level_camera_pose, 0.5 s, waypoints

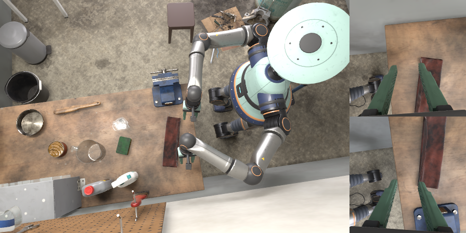R 86 1189 224, -2 96 -27, -100 0 8, 41. L 69 1181 8, 4 94 -34, -99 -1 -14, 42. Camera 1353, 1 98 19, 100 -1 0
R521797306498596473400500508041 L517795252504594466401499486042

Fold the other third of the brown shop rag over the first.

done
